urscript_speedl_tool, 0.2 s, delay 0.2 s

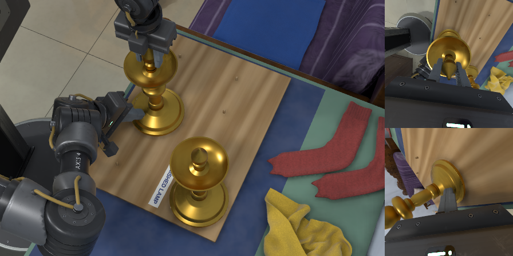R -139 1155 612, 61 69 40, -58 72 -38, 0. L -97 951 636, 0 100 0, 93 0 -38, 31. Camera 1983, -1 90 45, 100 1 0

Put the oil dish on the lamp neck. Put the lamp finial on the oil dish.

speedl(in_tool([0.000, 0.000, 0.000, 0.00, 0.00, 0.00]), a=5) # right
rq_move(255) # right
speedl(in_tool([0.000, 0.000, 0.000, 0.00, 0.00, 0.00]), a=5) # left
rq_move(255) # left
